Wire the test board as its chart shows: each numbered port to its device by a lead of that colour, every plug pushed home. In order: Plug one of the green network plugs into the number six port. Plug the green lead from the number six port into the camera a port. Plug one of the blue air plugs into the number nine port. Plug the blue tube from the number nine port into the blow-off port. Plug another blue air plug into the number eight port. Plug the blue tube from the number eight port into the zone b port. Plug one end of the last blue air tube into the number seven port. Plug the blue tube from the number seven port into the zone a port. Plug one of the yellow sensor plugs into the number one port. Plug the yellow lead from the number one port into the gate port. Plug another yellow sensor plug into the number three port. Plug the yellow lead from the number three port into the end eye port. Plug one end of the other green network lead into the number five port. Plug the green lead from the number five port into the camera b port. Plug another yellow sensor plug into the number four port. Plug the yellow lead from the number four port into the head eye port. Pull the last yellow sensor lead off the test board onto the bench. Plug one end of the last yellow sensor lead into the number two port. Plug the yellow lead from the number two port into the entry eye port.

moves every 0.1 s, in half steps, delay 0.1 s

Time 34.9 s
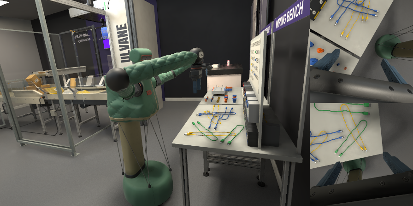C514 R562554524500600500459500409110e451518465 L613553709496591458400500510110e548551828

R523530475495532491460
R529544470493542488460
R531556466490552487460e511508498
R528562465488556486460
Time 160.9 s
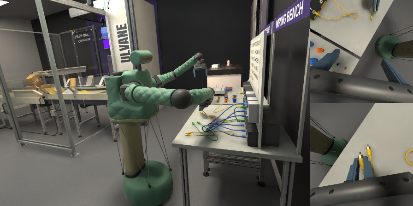C514 R592619627482582554595501530012e530556495 L613554710496591458400500509110e549554828

R563468478499560498500
R565470477499560498500
R568464475499560498500e497446502
R566470471500560500500e499442505
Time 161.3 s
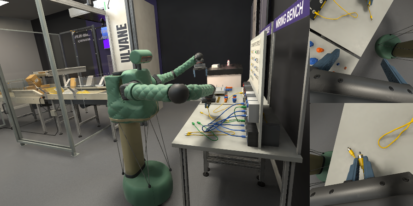C514 R607611623509582556598501482012e526543492 L613554710496591458400500509110e549553828

R564470470500558500500
R562466467500560500500
R558466469499560498500
R556480482499560498500
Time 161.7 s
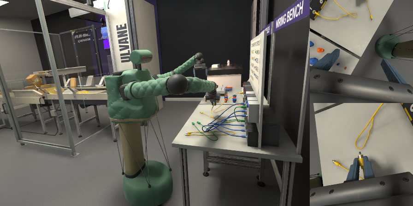C514 R619605617529582549585501448012e526533494 L613554710496591458400500509110e549553828

R556500500500558500500e542456550
R562514511500560500500e559474563
R564520512498560501500e563490565
R563526510498560501500
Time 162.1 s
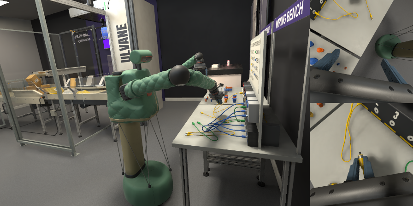C514 R632604616547582533556501417012e532523502 L613554710496591458400500509110e549553828

R563526505500560500500
R561526502499560498500
R558526497497560499500e565522578
R559528494498560501500e561520578
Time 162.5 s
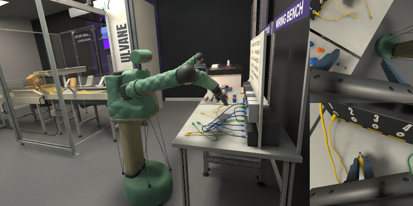C514 R646610617556582510517501401012e543525514 L613554710496591458400500509110e549553828

R559530489500560500500e560526581
R552528486500556500500
R546526483500550500500
R537524481498534501500
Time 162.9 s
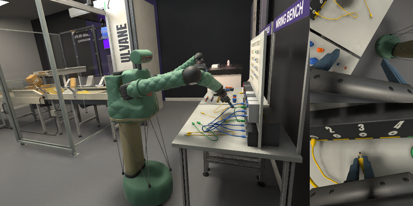C514 R660617615554582484471501404012e556530531 L613554710496591458400500509110e549553828

R529522483498516501500
R516512488
hold
hold
